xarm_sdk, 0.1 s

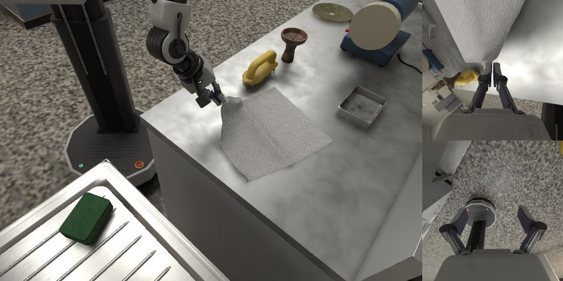R 680 -247 99, 0 0 -100, 0 -100 0, 96. L 456 523 82, -17 54 -83, 10 -82 -56, 2. Camera 992 463 566, -63 5 -78, 4 100 3
right.set_servo_cartesian([679.6, -247.4, 98.9, 179.8, 0.1, 0.0])
right.set_gripper_position(850)
left.set_servo_cartesian([456.1, 522.9, 82.3, -146.0, 5.0, 10.3])
left.set_gripper_position(18)

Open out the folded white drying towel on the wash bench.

right.set_servo_cartesian([679.9, -247.3, 98.7, 179.9, 0.2, 0.0])
left.set_servo_cartesian([456.7, 490.2, 47.7, -139.6, 2.8, 20.0])
left.set_gripper_position(0)
